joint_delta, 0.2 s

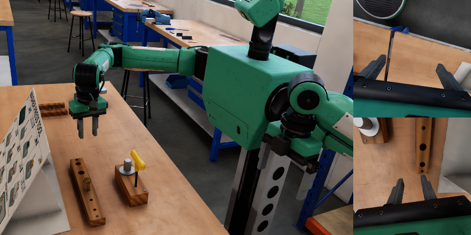R joints 86 39 -82 100 -92 96 -32, 591 -171 1024, -1 0 -100, 100 6 -1, 37. L joints 122 90 -90 132 -67 113 -133, 332 418 1172, 0 0 -100, 0 100 0, 110. Torso joints 657. Base. Camera 893 802 1592, -50 -75 -43, -85 51 11

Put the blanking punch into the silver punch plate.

R498420494445487494522500 L500500500500500500500500 B500500500
